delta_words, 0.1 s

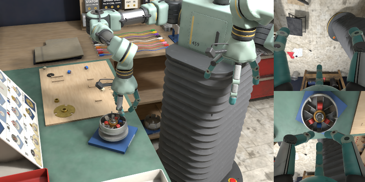R -34 687 934, -1 100 -1, 31 1 95, 28, tips 0 -22 147, 19 11 146, -19 11 146. L 287 469 769, 0 100 0, -73 0 68, 142, tips 0 82 147, 71 -41 147, -71 -41 147. Base. Camera 1601, 1 54 84, 100 -2 0

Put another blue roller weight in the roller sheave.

R left 1 up 1 away 3 tipaway 0 open 1t500500500i500500500m500500500 L right 0 tipaway 0
